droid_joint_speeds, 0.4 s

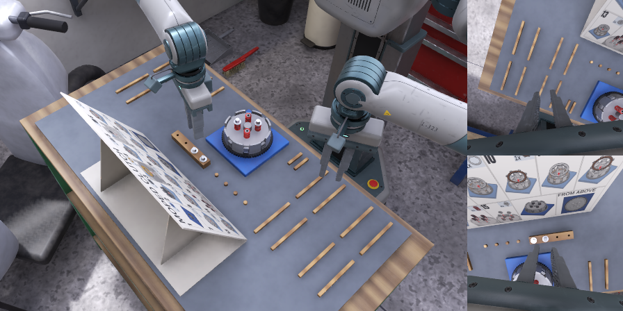R joints 86 19 -89 94 -94 90 -88, 607 -31 115, 0 0 -100, -28 -96 0, 26. L joints 82 57 -76 126 90 -98 98, 488 288 160, 0 0 -100, 50 -87 0, 24. Torso joints 739. Camera 976 531 909, -39 -45 -81, -75 66 -1

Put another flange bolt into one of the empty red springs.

[-0.06, 0.00, -0.04, -0.06, -0.05, -0.06, -0.32, 0.79, 0.00, 0.00, 0.00, 0.00, 0.00, 0.00, 0.00, 0.82, 0.000]
